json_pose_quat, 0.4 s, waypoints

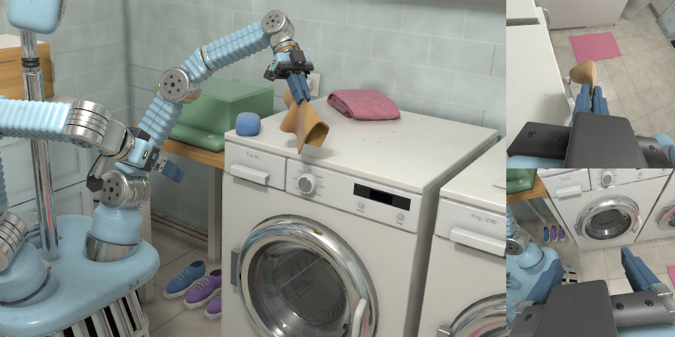R 471 -52 75, -2 79 -62, 100 3 0, 94. L 544 374 156, 64 -40 -66, -46 -88 9, 7. Camera 1328 -876 545, -56 75 -37, 80 61 3
{"right": {"position": [0.471, -0.052, 0.075], "rotation": [0.314, -0.627, -0.645, -0.304], "gripper": 0.094}, "left": {"position": [0.544, 0.374, 0.156], "rotation": [0.137, 0.888, -0.197, 0.392], "gripper": 0.007}}

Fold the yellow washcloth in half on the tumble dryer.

{"right": {"position": [0.470, -0.061, 0.077], "rotation": [0.300, -0.639, -0.641, -0.301]}, "left": {"position": [0.570, 0.451, 0.152], "rotation": [0.051, 0.897, -0.075, 0.433], "gripper": 0.000}}
